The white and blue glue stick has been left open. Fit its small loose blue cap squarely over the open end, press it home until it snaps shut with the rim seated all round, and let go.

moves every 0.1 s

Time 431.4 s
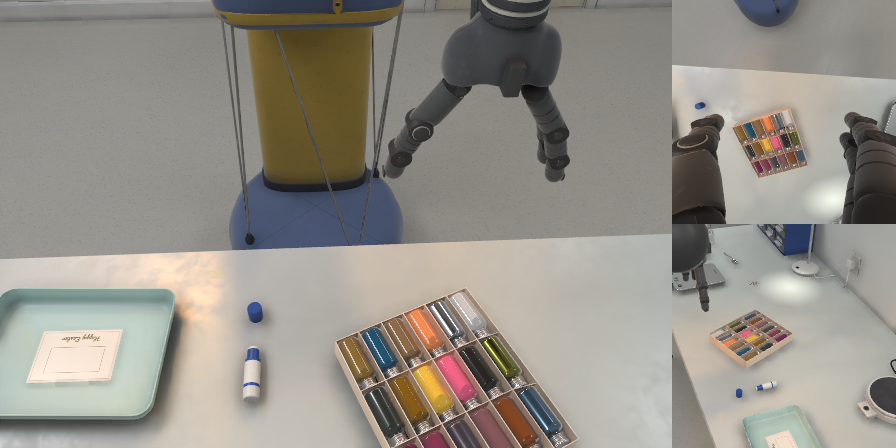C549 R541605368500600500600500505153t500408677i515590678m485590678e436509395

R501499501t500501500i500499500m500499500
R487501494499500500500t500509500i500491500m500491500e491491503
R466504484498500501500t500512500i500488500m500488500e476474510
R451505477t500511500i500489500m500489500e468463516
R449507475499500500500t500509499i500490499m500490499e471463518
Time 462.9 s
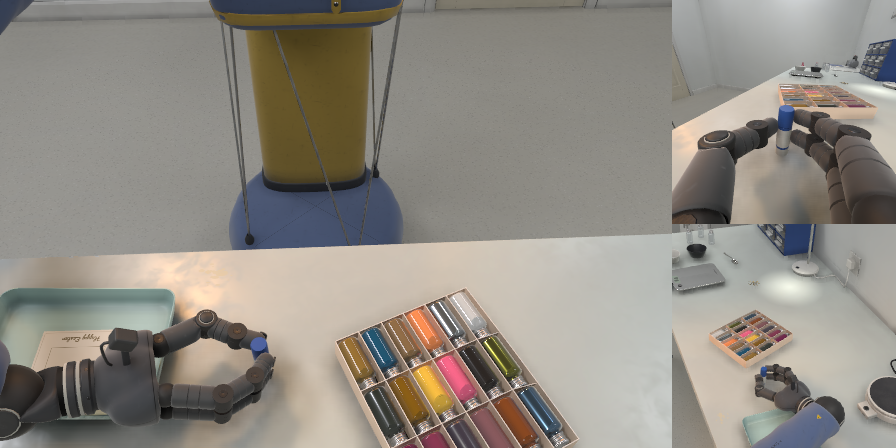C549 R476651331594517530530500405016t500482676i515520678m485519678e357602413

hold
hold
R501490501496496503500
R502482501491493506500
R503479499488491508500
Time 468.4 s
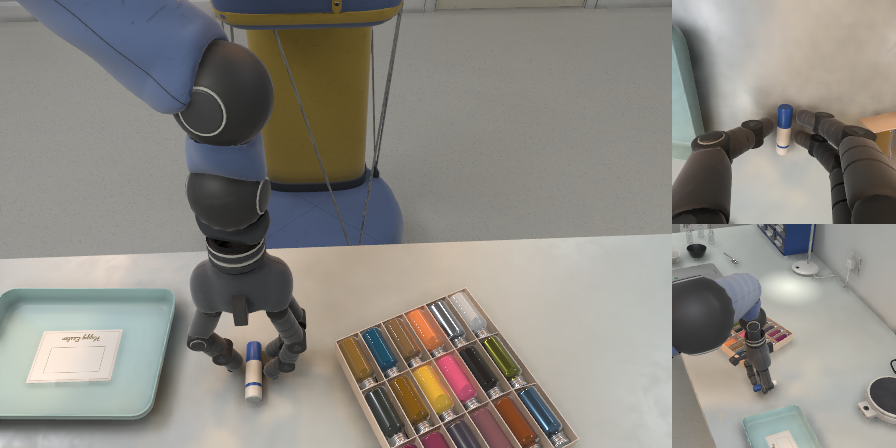C549 R475657334499599487600502508026t500476676i515525678m485524678e394520396

R501494501t500491501i500512501m500508500
R501488501i500513501
R501477501t500492500i500507500
R501467501i500499500e501482506
R502460501
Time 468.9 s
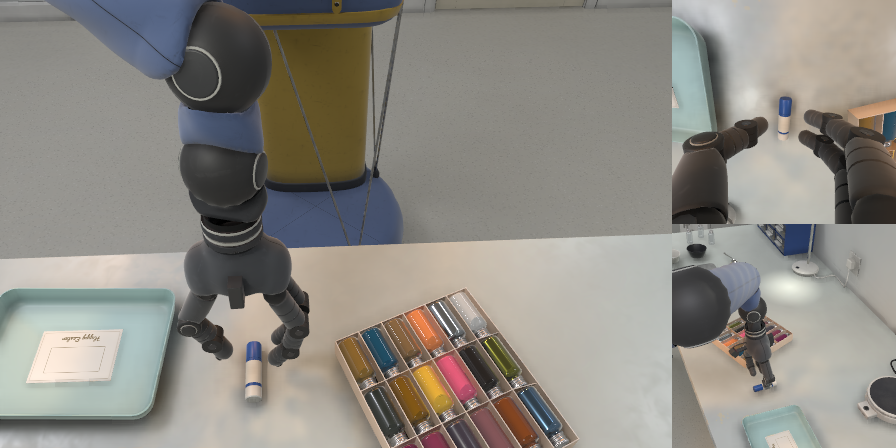C549 R475647334499599486600502508044t500467676i515534678m485531678e393515398

R502462502i500496500
R501469501
R500477500
R501486501
R501492501
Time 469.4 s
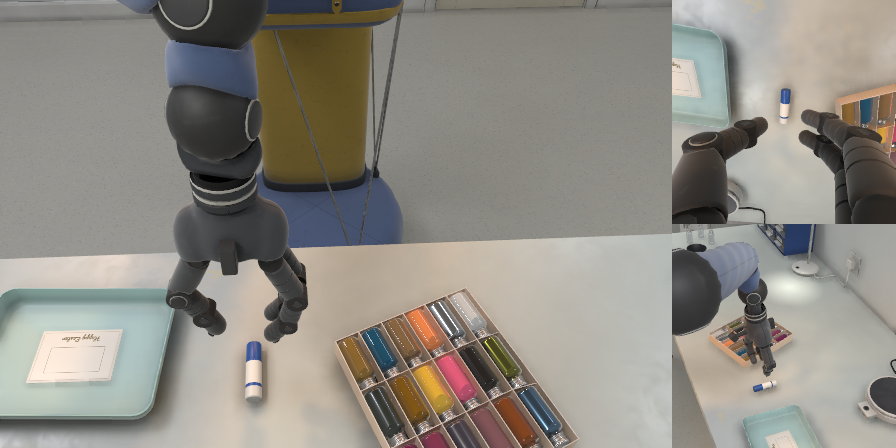C549 R475635335499599487600502508042t500467676i515532678m485532678e392507402

hold
hold
hold
hold
hold
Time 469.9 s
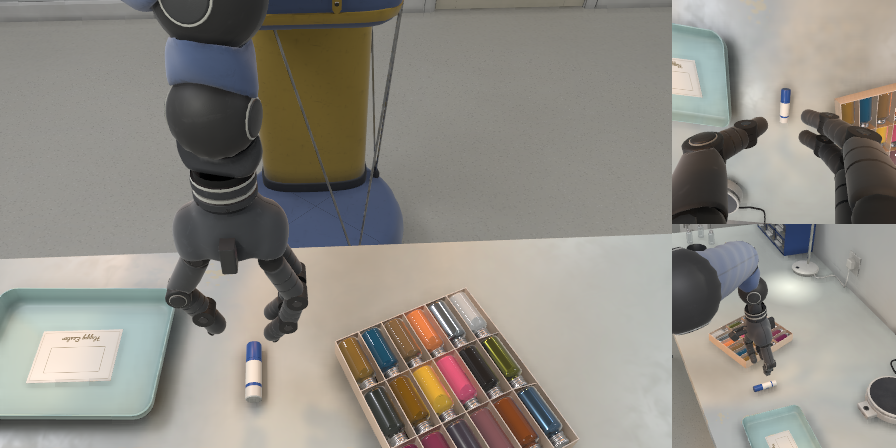C549 R475635334499599487600502508042t500467676i515532678m485532678e392507402

hold
hold
hold
hold
hold
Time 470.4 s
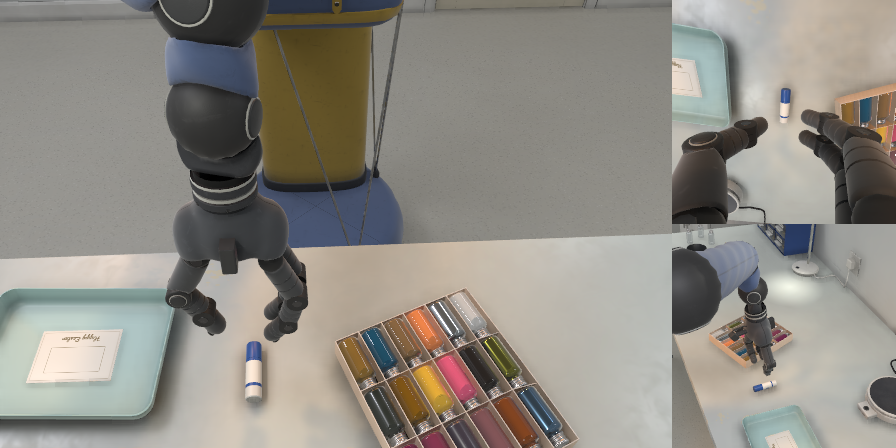C549 R475635334499599487600502508042t500467676i515532678m485532678e392507402

done
